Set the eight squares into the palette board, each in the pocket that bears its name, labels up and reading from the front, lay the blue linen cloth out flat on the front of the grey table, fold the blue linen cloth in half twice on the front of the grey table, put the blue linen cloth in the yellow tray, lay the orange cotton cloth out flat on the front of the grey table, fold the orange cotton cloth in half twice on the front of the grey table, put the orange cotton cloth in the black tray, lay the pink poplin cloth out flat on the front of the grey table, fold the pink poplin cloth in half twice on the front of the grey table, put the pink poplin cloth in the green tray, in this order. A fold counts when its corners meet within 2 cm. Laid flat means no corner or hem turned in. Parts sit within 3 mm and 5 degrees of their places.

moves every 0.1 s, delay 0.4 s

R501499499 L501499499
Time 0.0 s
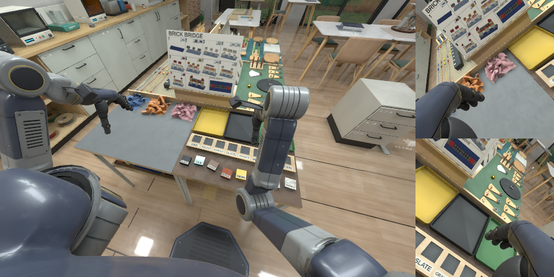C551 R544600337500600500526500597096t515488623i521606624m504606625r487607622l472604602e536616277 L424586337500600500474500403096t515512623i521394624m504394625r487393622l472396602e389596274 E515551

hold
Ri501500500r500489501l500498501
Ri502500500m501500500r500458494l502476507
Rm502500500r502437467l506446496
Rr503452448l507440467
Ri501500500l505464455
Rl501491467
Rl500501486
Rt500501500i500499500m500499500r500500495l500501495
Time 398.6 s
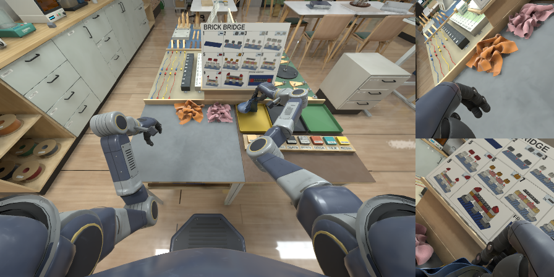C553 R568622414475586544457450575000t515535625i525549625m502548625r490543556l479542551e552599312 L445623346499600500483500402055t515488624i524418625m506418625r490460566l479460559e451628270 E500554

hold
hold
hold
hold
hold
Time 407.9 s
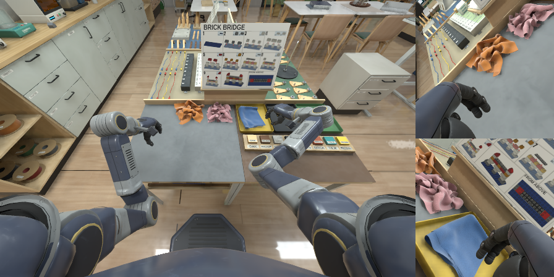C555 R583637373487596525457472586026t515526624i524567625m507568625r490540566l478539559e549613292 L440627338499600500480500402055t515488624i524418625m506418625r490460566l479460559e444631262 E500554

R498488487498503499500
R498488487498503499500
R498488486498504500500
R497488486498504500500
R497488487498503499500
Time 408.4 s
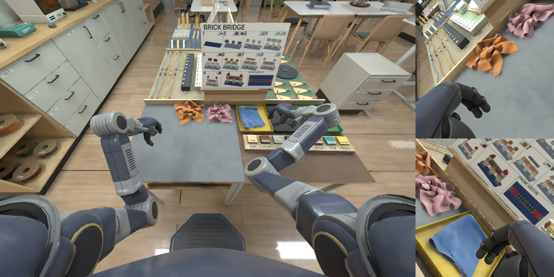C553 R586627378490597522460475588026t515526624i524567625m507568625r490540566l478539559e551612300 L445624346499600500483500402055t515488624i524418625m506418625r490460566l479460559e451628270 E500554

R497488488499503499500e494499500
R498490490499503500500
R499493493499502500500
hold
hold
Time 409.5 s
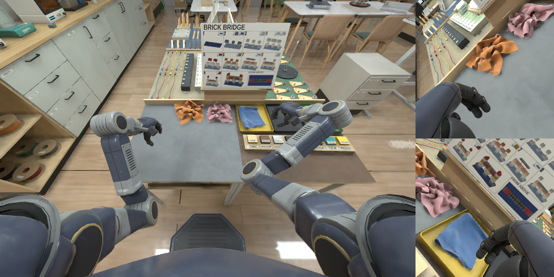C553 R585619369493598519469480593026t515526624i524567625m507568625r490540566l478539559e547613298 L445624346499600500483500402055t515488624i524418625m506418625r490460566l479460559e451628270 E500554

B501547501
B501550501
B501546501
B501534500
B500518500
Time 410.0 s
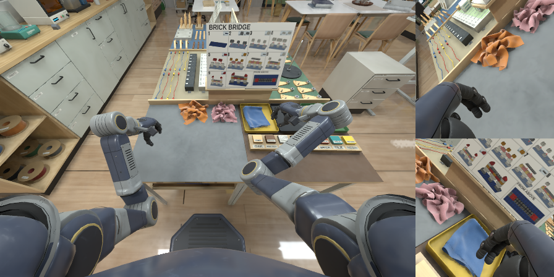C555 R577621358493598519472479594026t515526624i524567625m507568625r490540566l478539559e539615289 L436625341499600500479500402055t515488624i524418625m506418625r490460566l479460559e441630265 E500554

hold
hold
hold
hold
R496498499
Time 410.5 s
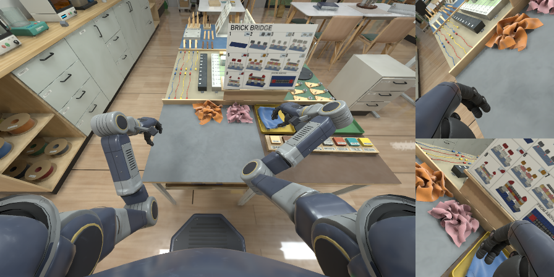C555 R584620362494598519471480594026t515526624i524567625m507568625r490540566l478539559e546615292 L443626342500600500480500402055t515488624i524418625m506418625r490460566l479460559e448630267 E500554

hold
hold
hold
R493500502499500500500t500501500i500499500
R484500505498501499500t501506499i500497500m500498500r500500499
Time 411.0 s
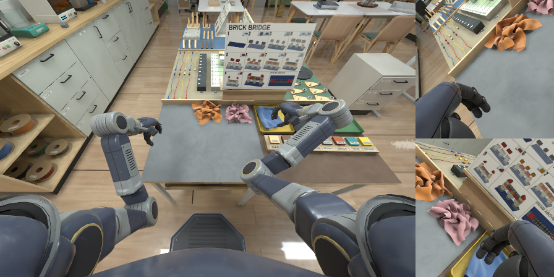C555 R579621359494598519471480594026t515526624i524567625m507568625r490540566l478539559e540616290 L438626340499600500480500402055t515488624i524418625m506418625r490460566l479460559e442630264 E500554

R474502510497501499500t500501500i500499500m500499500r501500500
R467503514496501499500r500500501
R465504516496501499500i500501500r500500501
R465503516496501498500
R463504516495501498500
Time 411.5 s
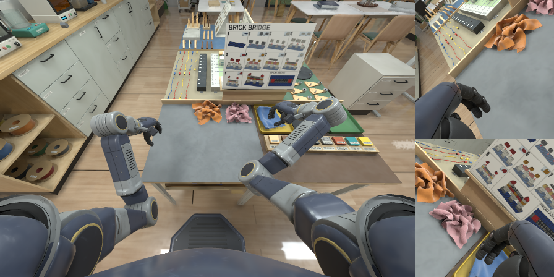C555 R574621361494598517472482594022t515529624i524565625m507567625r490540566l478539559e538616289 L438626340499600500480500402055t515488624i524418625m506418625r490460566l479460559e442630264 E500554

R460504517495502498500e483493501
R460505518496502499500
R461506518496501499500
R463508517496501499500
R464510517497501499500
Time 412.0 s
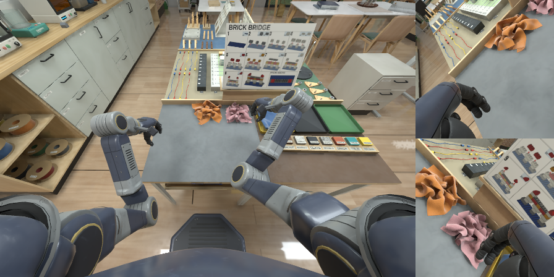C555 R555624370497600508473492596024t515528624i524566625m507567625r490540567l478539559e531615288 L438626340499600500480500402055t515488624i524418625m506418625r490460566l479460559e442630264 E500554

R466514520
R467518522
R469521522
R470522521
R473521519e494490507
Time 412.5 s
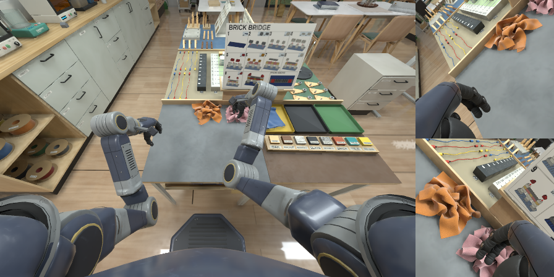C555 R534629380499600500475499597024t515528624i524566625m507567625r490540567l478539559e524611289 L439626340499600500480500402055t515488624i524418625m506418625r490460566l479460559e442630264 E500554

R477518516
R484513511
R491509506
hold
R500500500
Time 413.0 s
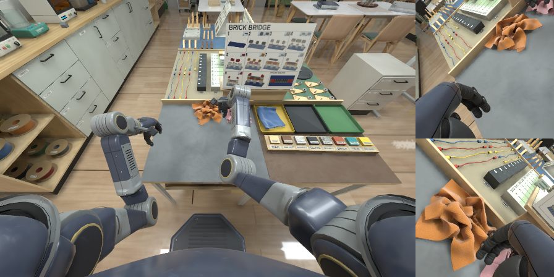C555 R518641392500600500475500597024t515528624i524566625m507567625r490540567l478539559e521607292 L439626340499600500480500402055t515488624i524418625m506418625r490460566l479460559e442630264 E500554

hold
hold
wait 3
R502499499
hold
hold
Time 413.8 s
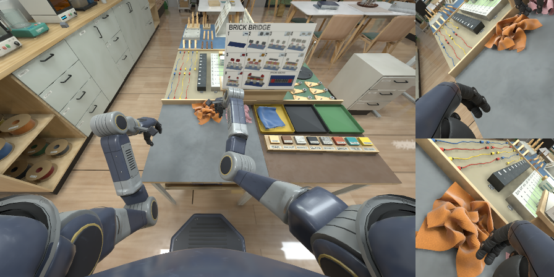C555 R514644395499600501475499597024t515528624i524566625m507567625r490540567l478539559e521605293 L439626340499600500480500402055t515488624i524418625m506418625r490460566l479460559e442630264 E500554

hold
R500504501
R500509503
R500514504
R500519504
R500522503
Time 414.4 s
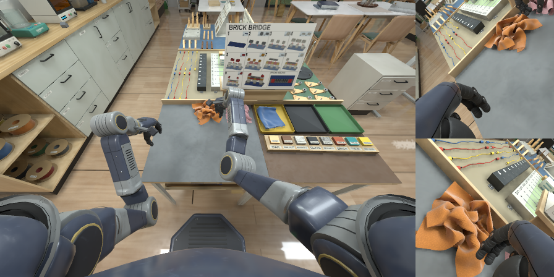C555 R514644395499600501475499597024t515528624i524566625m507567625r490540567l478539559e521605293 L439626340499600500480500402055t515488624i524418625m506418625r490460566l479460559e442630264 E500554

R500521501
R500516500
R500510500
R500504499
hold
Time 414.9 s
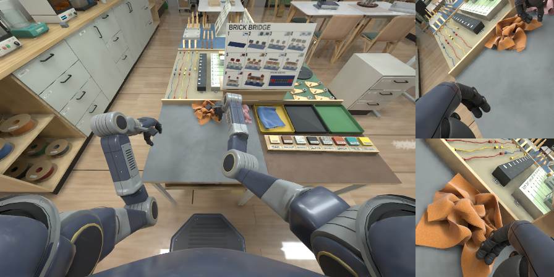C555 R514654398499600501475499597024t515528624i524566625m507567625r490540567l478539559e523605295 L439626340499600500480500402055t515488624i524418625m506418625r490460566l479460559e442630264 E500554

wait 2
Rt500505500i500495500m500496500
hold
Rt500505500i500494500m500496500
Rt500505500i500494500m500496500
Ri500494500m500496500
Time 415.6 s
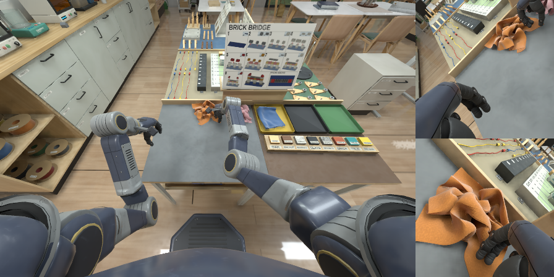C555 R514658398499600501475499597024t515528624i524566625m507567625r490540567l478539559e524605295 L439626340499600500480500402055t515488624i524418625m506418625r490460566l479460559e442630264 E500554

Rt500504500i500494500m500496500
Rt500505500i500494500m500496500
Rt500505500i500494499m500496500
Rt500505500i500493499m500495500
Rt500505500m500495500
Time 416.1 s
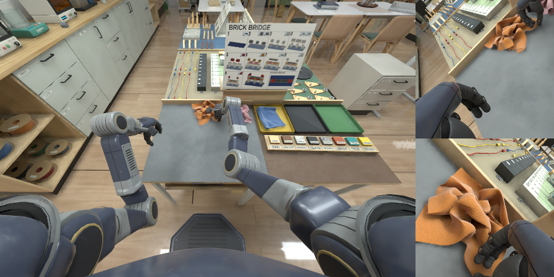C555 R514658398499600501475499597009t515535624i524557626m507560625r490540567l478539559e524605295 L439626340499600500480500402055t515488624i524418625m506418625r490460566l479460559e442630264 E500554

Rt500507500m500495500
Rt500505500m500494500
Rt500502499m500493499
Rt501510497i498497499m499497498r500500499
Rt501516496i498495498m499496497r500500498l501500499
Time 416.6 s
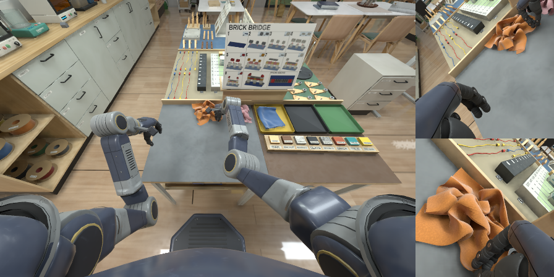C555 R514658398499600501475499597000t515539625i525550626m507554626r490540567l478539559e524605295 L439626340499600500480500402055t515488624i524418625m506418625r490460566l479460559e442630264 E500554

R501501498t502522493i497493497m499493495r500500497l501500497
R501498498t503530488i496488495m499488493r500500497
R501496498t504535484i494485493m498485491r500500497l500500498
Ri495487494m497487493r500500497l500500498
Ri494490495r500500497l500501498
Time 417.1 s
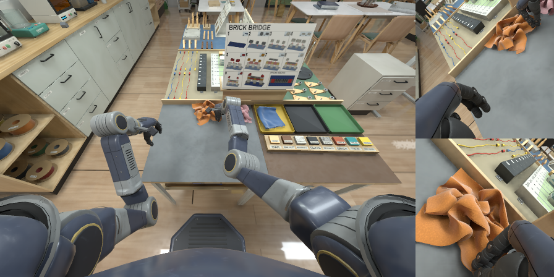C555 R514658398499600501475499597000t514540626i525550626m507552626r490540566l479539559e524605295 L439626340499600500480500402055t515488624i524418625m506418625r490460566l479460559e443630264 E500554

R501498499t503525487r500500497l501501498
R501498499i496488494m498488493r500501497l500501498
Rl500501498
Ri497487494r500501498l500501498
hold
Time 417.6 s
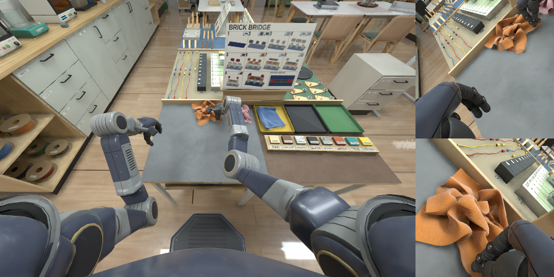C555 R514657398499600501475499597000t515551623i523547624m507549624r490540561l479540555e524605295 L439626340499600500480500402055t515488624i524418625m506418625r490460566l479460559e442630264 E500554

Rr499501498l500501499
hold
Rr500501499
Rr500501499
hold
hold
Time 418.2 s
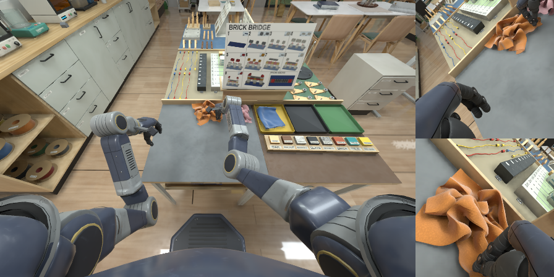C555 R514657398499600501475499597000t514551623i522547625m506549624r490542556l478542551e524605295 L439626340499600500480500402055t515488624i524418625m506418625r490460566l479460559e442630264 E500554

Rr500501500
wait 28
R500497500500501500500
R501495500
R501493500500501500500
R500491501500502500500
R500492501
R501495500500501500500t501494502i501503501m500501501r500499501l500499501
Rt501492501r500498504l501498504
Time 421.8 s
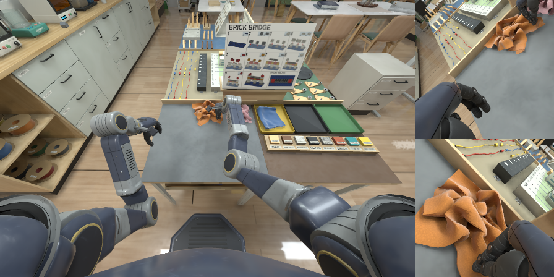C555 R514655398500600501476499597000t514551623i522547625m506549624r490543556l478542551e524605295 L439626340499600500480500402055t515488624i524418625m506418625r490460566l479460559e442630264 E500554

Rt501493501r500498506l501498505
Rr500499506l501498505
Rt503513494i498494497m500492496r500500502l500500502
Rt503514494i498494497r500500499l500500499
R501499501500501500500t502507497i500500499m500498498r500500499l500500499
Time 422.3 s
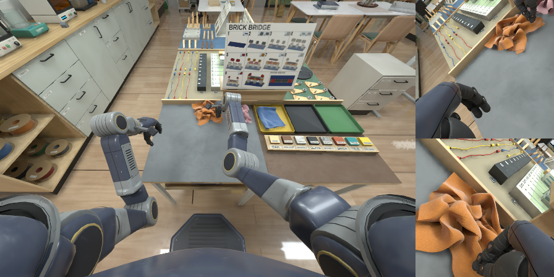C555 R514653399500600501478499598000t514549623i523548625m506550625r490541559l479541554e524604296 L439626340499600500480500402055t515488624i524418625m506418625r490460566l479460559e442630264 E500554

R501499504500502500500t501489501i501511502m500511500r500500502l500500501
R501501507500502500500t500475502i501520502m501521502r500499504l500500503
R502505507500503500500t501475503i501523502m501522502l500500502
R503509505t500477502i500517500m499515501r500500502l500500502
R501511501t500490500i500508499
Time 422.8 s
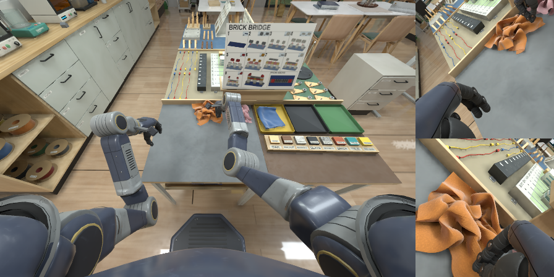C555 R515653399500600501479499598000t515549622i523548624m507550624r490541562l479540556e524604296 L439626340499600500480500402055t515488624i524418625m506418625r490460566l479460559e442630264 E500554

R501510499
R502507499
R502503499
hold
hold
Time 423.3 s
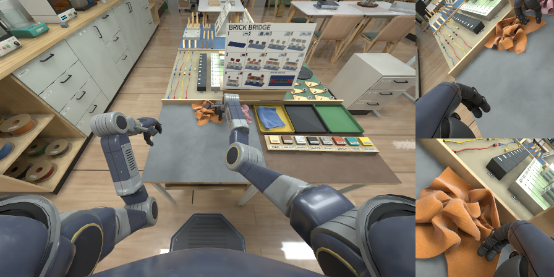C555 R515657402500600500482500598037t515521624i524572625m506573626r490540566l479540559e526601299 L439626340499600500480500402055t515488624i524418625m506418625r490460566l479460559e442630264 E500554

Rt499505500i500496500m500495500
hold
Rt499505500m500495500
Rt500505500i500496500m500495500
Rm500495500
Rt500504500i500497500m500495500
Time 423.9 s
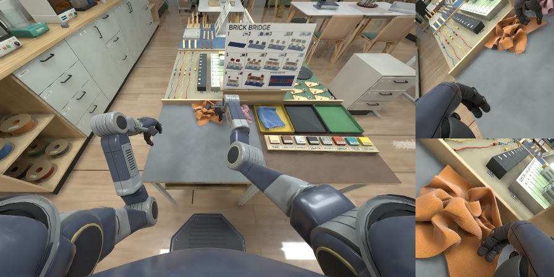C555 R515658403500600501483499598034t515522624i524570625m506571625r490540566l479540559e527601300 L439626340499600500480500402055t515488624i524418625m506418625r490460566l479460559e443630264 E500554

Rt500505500i500497501m500495500
Ri500497501m500495500
Rt500505500i500495500m500495500
Rt500505500i500494500m500495500
Rt500505500i500494500m500495500
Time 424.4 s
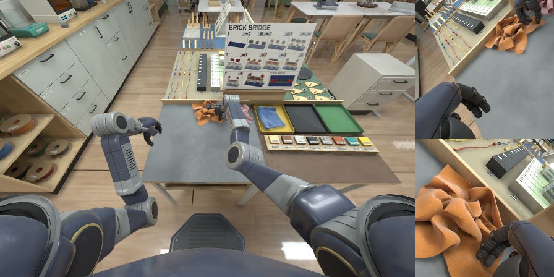C555 R515658403500600501483499598022t515527624i524565625m506563625r490540566l479540559e527601300 L439626340499600500480500402055t515488624i524418625m506418625r490460566l479460559e442630265 E500554

Rt500505500i500494500m500495500
Rt500505500i500494500m500494500
Rt500505500i500494500m500494500
Rt500506500i500493499m500494500
Rt500507499i500493498m500495499
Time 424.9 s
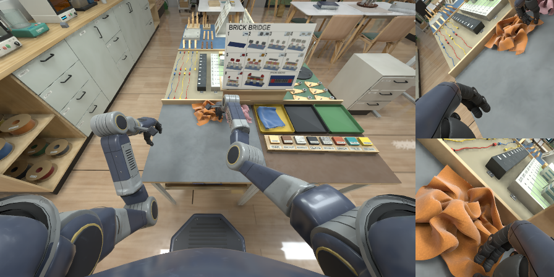C555 R515658403500600501483499598007t515534625i524558626m506555626r490540566l479540559e527601300 L439626340499600500480500402055t515488624i524418625m506418625r490460566l479460559e442630264 E500554

Ri499495498m500496498
Rt501513496i498493498m499493497r500500499l500500499
R500501496t502523492i496489496m499489494r500500497l500500497
R500498496t503532486i494484494m498484491
Rt503534485i494484493m497483490r500500497l501501498
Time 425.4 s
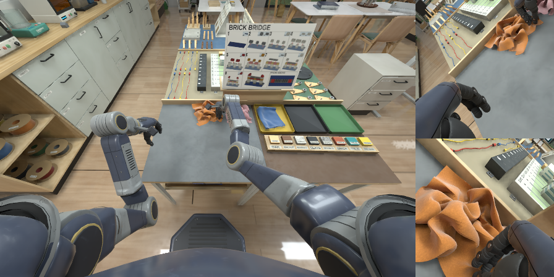C555 R515657403500600501483499598000t515536626i525551626m507550627r490540566l479540559e527601300 L439626340499600500480500402055t515488624i524418625m506418625r490460566l479460559e443630264 E500554

R500498498r500500497l501501498
Rr500500497l501501498
Rr500500497l500500498
Rr500500497l500500498
R500495498t505534485l500500498
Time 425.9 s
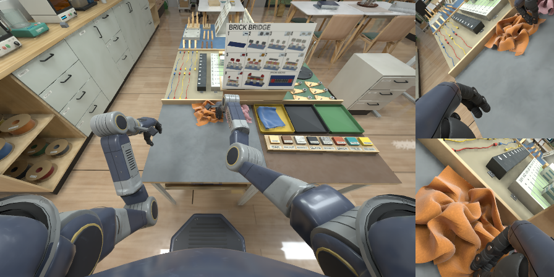C555 R515657402500600501482499598000t514537626i526547625m506550627r490540562l479540556e526601299 L439626340499600500480500402055t515488624i524418625m506418625r490460566l479460559e442630264 E500554

R499491497r500501498l500500498
R497487494l500501498
R494484491r499501499
R490483488501501500500r499501499l500501499
R487485485501502500500
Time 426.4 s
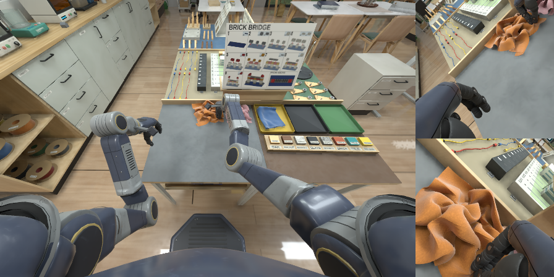C555 R515656402500600501482499598000t514537626i525547625m506550627r490540558l479541553e526601299 L439626340499600500480500402055t515488624i524418625m506418625r490460566l479460559e442630264 E500554

R485487483501502500500r500501499e486507486
R485490482501502500500r500501499
R486491481501502500500
R486491481501503501500
R486491482501503501500
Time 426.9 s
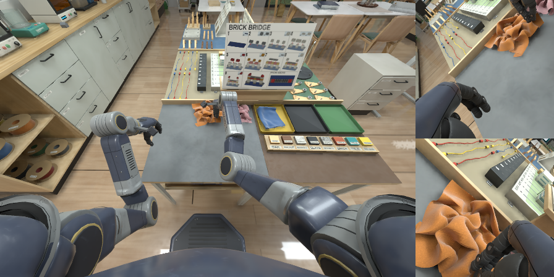C555 R510648396500600502484498599000t514537626i525547625m506550627r490542556l478542551e521605293 L439626340499600500480500402055t515488624i524418625m506418625r490460566l479460559e442630264 E500554

R487491482501502500500
R489493480501501500500
R490494477501501500500
R492496476501501500500
R493497476501500500500
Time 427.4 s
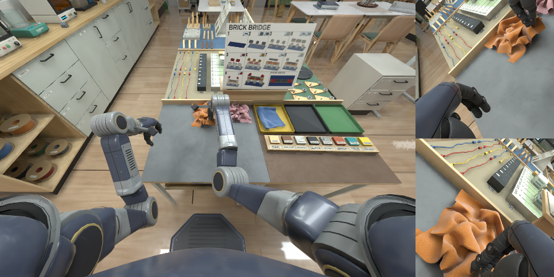C555 R502643387499600505489495599000t514537626i525547625m506550627r490543556l478542551e515610284 L439626340499600500480500402055t515488624i524418625m506418625r490460566l479460559e443630264 E500554

R493499476501500500500
R492500477501500500500
R492500477501500500500e500508482
R493500476
R494500476501500500500
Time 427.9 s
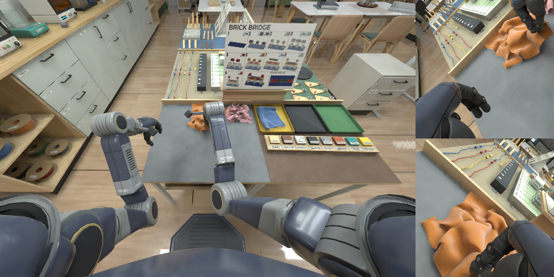C555 R497641375499600507490493599000t514537626i525547625m506550627r490543556l478542551e514616274 L439626340499600500480500402055t515488624i524418625m506418625r490460566l479460559e443630264 E500554

R494499479
R495499485
R497500491500500501500
R499500495
hold
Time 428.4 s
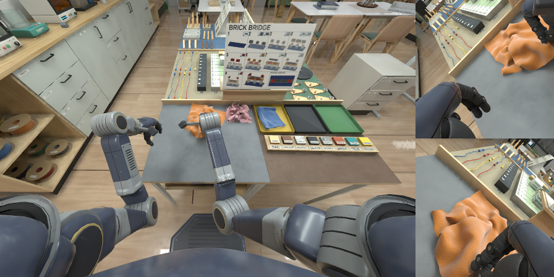C555 R492641362499600510491490599000t514537626i525547625m506550627r490543556l478542551e516622263 L439626340499600500480500402055t515488624i524418625m506418625r490460566l479460559e443630264 E500554

hold
hold
R501499495500499500500
R502499490
R504500486500499500500
R506500483500498500500
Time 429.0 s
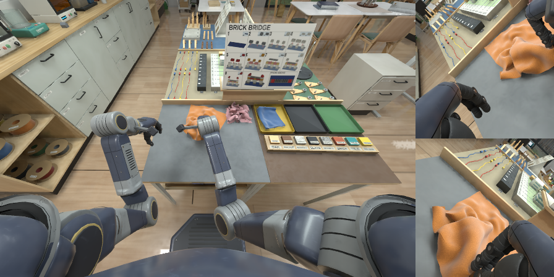C555 R491641359499600510491490599000t514537626i525547625m506550627r490543556l478542551e517624260 L439626340499600500480500402055t515488624i524418625m506418625r490460566l479460559e443630264 E500554

R507500481
R506501479500498500500
R507501478500498500500
R508501479500498500500
R510501480500496500500
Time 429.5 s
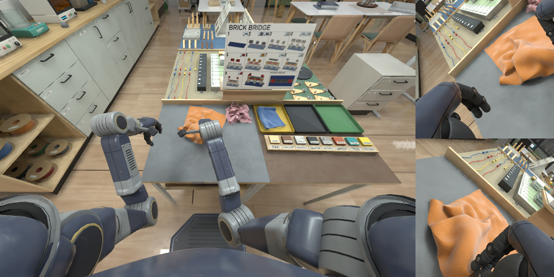C555 R493641353498599510488490599000t514537626i525547625m506550627r490543556l478542551e520626256 L439626340499600500480500402055t515488624i524418625m506418625r490460566l479460559e443630264 E500554

R511501481500494500500
R512501483500493500500
R513502484499493500500
R514503484499494500500
R514504485500494500500
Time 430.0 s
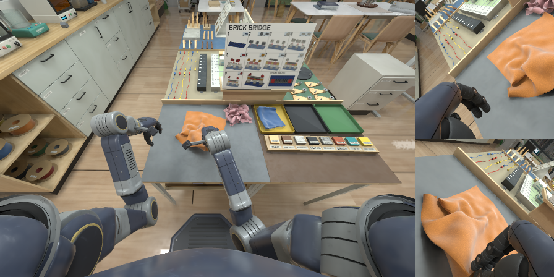C555 R497642342498599510483489598000t514537626i525547625m506550627r490543556l478542551e529631249 L439626340499600500480500402055t515488624i524418625m506418625r490460566l479460559e443630264 E500554

R513503485500494500500
R512502487500495500500
R509501490500497500500
R505500493500498500500
R502499496
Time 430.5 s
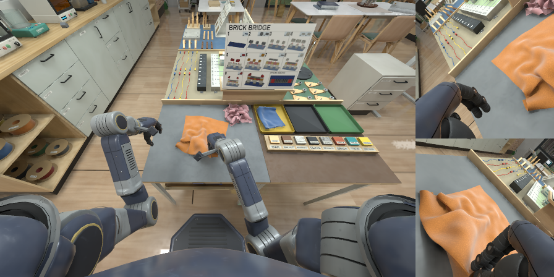C555 R504644333497599510471490595000t514537626i525547625m506550627r490543556l478542551e541633243 L439626340499600500480500402055t515488624i524418625m506418625r490460566l479460559e442630265 E500554

R501499498
hold
hold
hold
hold
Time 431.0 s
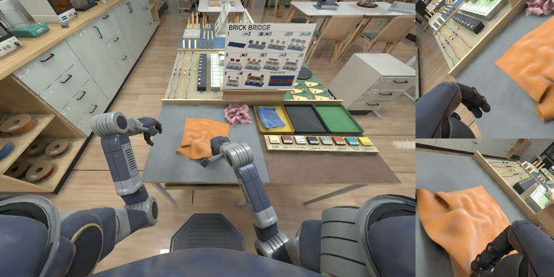C555 R507644330497599510466490594000t514537626i525547625m506550627r490543556l478542551e548634240 L439626340499600500480500402055t515488624i524418625m506418625r490460566l479460559e442630265 E500554

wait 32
L503501499500503500500t500495500i500505500m500505500
L506503499500506500500
L509506500500509500500t500495500i500505500m500505500
L512508500500512500500t500496500i500505500m500505500
L515510500500514500500t500496500
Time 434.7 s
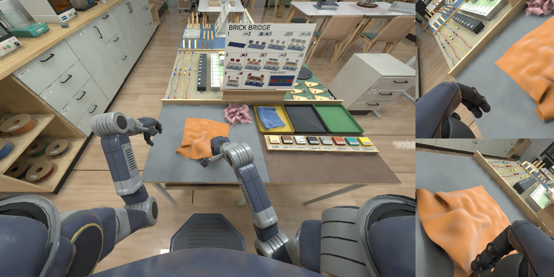C555 R507644330497599510466490594000t514537626i525547625m506550627r490543556l478542551e548634240 L439626340499600500480500402055t515488624i524418625m506418625r490460566l479460559e442630265 E500554

L517511501501515499500t500494499i500504499r500500499
L516511500501516499500t500498500i500501500r500501500
L515510499500516500500r500501500
L515510499500515500500r500500501
L516510500500515499500t500501500
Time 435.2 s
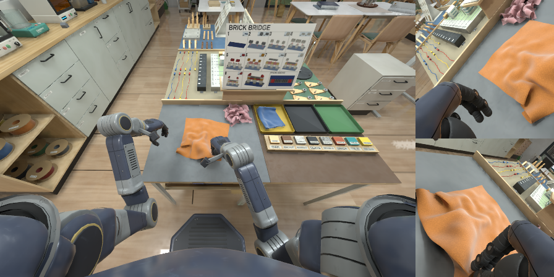C555 R507644330497599510466490594000t514537626i525547625m506550627r490543556l478542551e548634240 L445630341499600500459500409039t515481624i524427625m506427625r490460566l479460559e443631263 E500554

L515510500500516499500
L515510501501516500500
L514509501501515500500
L513509500500515500500
L514511499500515500500
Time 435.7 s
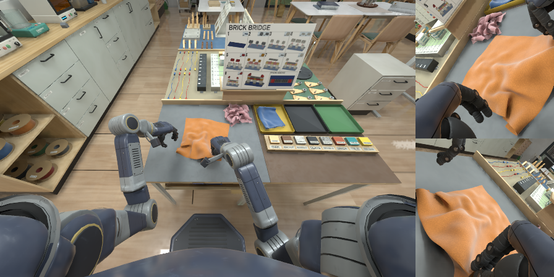C555 R507644330497599510466490594000t514537626i525547625m506550627r490543556l478542551e548634240 L453637341500600500434500425037t515480624i524427625m506427625r490460567l479460559e443631263 E500554

L516514499500515500500
L517516499500515499500
L517516499500515499500
L514516500500515500500
L511516501501514500500
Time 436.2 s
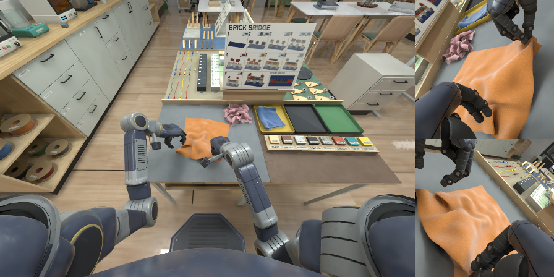C555 R507644330497599510466490594000t514537626i525547625m506550627r490543556l478542551e548634240 L461643341500600500415500447038t515480624i524427625m506427625r490460567l479460559e442630265 E500554

L508519501501509500500
L505521501500504500500
L502517500
L501510500
hold
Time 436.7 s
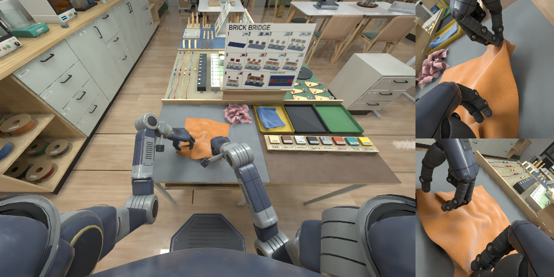C555 R507644330497599510466490594000t514537626i525547625m506550627r490543556l478542551e548634240 L469652342501600500404501472038t515480624i524427625m506427625r490460567l479460559e442629267 E500554

L500504499
hold
Lt500499500i500499500
hold
R500500499 L499503497
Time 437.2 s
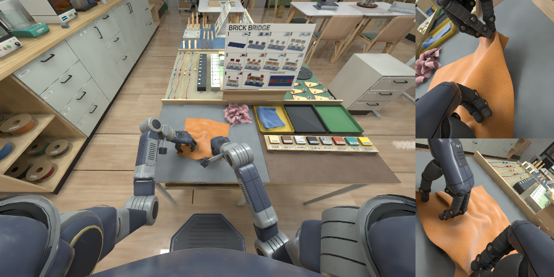C555 R507644330497599510466490594000t514537626i525547625m506550627r490543556l478542551e548634240 L470658343500600500403501474038t515481624i524427625m506427625r490460567l479460559e443630267 E500554

R500501497 L499502494t500498501
R502502495499499500500 L499502491t500499501
R503503493 L498502487
R504504492499500499500 L497502485
R504505492499500499500 L497502484t503501500
R504506492498499500500 L497502484t503502500
R504506490 L497502484
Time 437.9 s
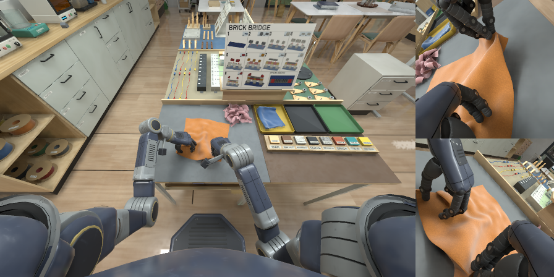C555 R507645329496600509466490593000t514537626i525547625m506550627r490543556l478542551e549634239 L470658341500600501403500474037t513478624i524426625m506427625r490460567l479460559e443630265 E500554

R504506490499500499500 L497501484t503503501
R503505491499500499500 L497502483t503503501
R504505492498499499500 L496502483
R505505492 L496501483t502503500
R505505492 L496502484
